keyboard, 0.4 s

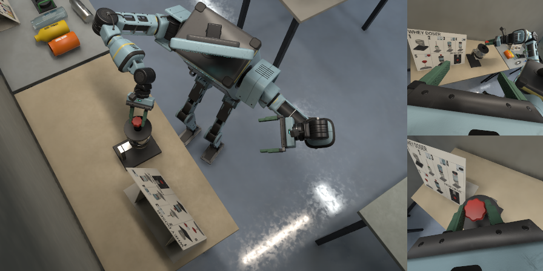R -149 1527 743, -15 72 -68, -98 0 22, 45. L 352 1329 611, -89 45 6, -5 -22 97, 110. Base. Camera 1836, 8 91 41, 100 -9 0

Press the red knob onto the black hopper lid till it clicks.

R> f9 w1 x13
